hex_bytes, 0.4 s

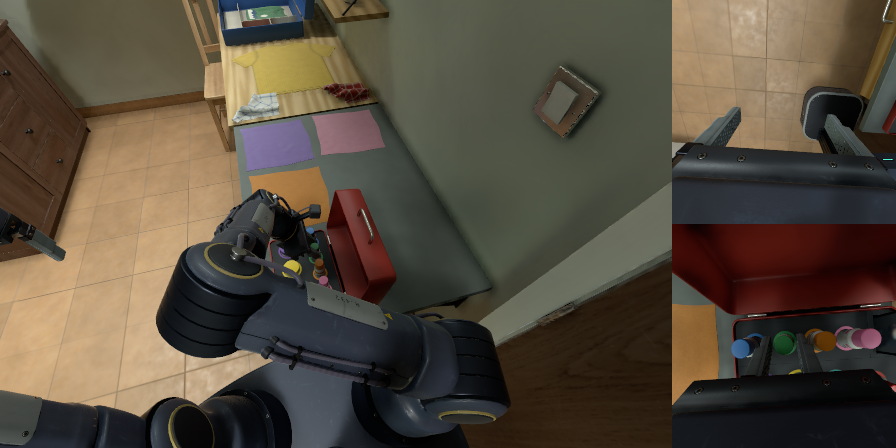R -57 669 388, 44 89 12, 27 0 -96, 31. L -558 459 239, 0 100 0, 97 0 26, 110. Base. Head -15 55. Camera 1532, 0 82 57, 100 0 0

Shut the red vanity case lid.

8258007C5800800800B6A800800800800800800000800800800800800
